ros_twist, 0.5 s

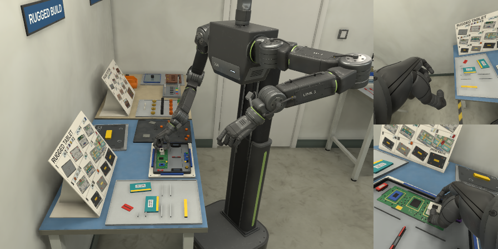R 361 -165 33, 23 39 -89, 86 -50 0, 8, tips 14 24 91, 16 51 92, 6 38 54, -9 35 48, -18 35 44. L 400 375 367, 0 -31 -95, -100 0 0, 30, tips 13 -10 91, 13 -69 92, 5 -37 62, -8 -33 56, -18 -32 49. Base. Camera 993 1017 875, -49 -74 -46, -84 54 3

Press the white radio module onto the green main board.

right_twist: {linear: {x: -0.004, y: 0.000, z: -0.009}, angular: {x: 0.00, y: 0.00, z: 0.00}}
right_gripper: {position: 0.000}
right_thumb: {thumb_x: 0.000, thumb_y: 0.000, thumb_z: 0.000}
right_index: {index_x: 0.000, index_y: 0.000, index_z: 0.000}
right_middle: {middle_x: 0.000, middle_y: 0.000, middle_z: 0.000}
right_ring: {ring_x: 0.000, ring_y: 0.000, ring_z: 0.000}
right_little: {little_x: 0.000, little_y: 0.000, little_z: 0.000}
left_twist: {linear: {x: 0.000, y: 0.000, z: 0.000}, angular: {x: 0.00, y: 0.00, z: 0.00}}
left_gripper: {position: 0.030}
left_thumb: {thumb_x: 0.000, thumb_y: 0.000, thumb_z: 0.000}
left_index: {index_x: 0.000, index_y: 0.000, index_z: 0.000}
left_middle: {middle_x: 0.000, middle_y: 0.000, middle_z: 0.000}
left_ring: {ring_x: 0.000, ring_y: 0.000, ring_z: 0.000}
left_little: {little_x: 0.000, little_y: 0.000, little_z: 0.000}
cmd_vel: {linear: {x: 0.000, y: 0.000}, angular: {z: 0.000}}
